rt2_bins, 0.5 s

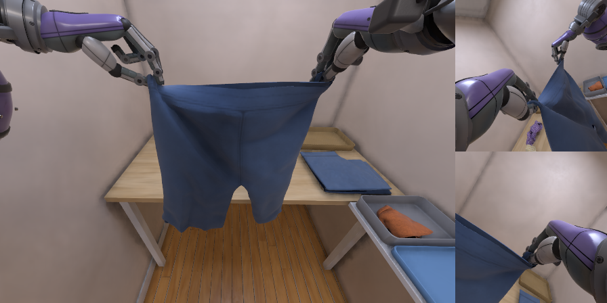R 488 -172 1277, 54 3 -84, 84 3 54, 0, tips 12 43 125, 24 52 126, 1 52 126, -10 43 56. L 487 139 1274, 28 -49 -83, -41 72 -56, 0, tips 17 -44 122, 24 -57 125, 5 -54 124, -10 -43 56. Base. Head 0 36. Camera 170 0 1342, 81 0 -58, 0 -100 0

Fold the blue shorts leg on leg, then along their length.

0 125 127 55 127 161 110 255 128 128 128 128 128 128 128 128 128 128 128 128 124 128 56 148 139 125 255 128 128 128 128 128 128 128 128 128 128 128 128 128 128 128 128 128
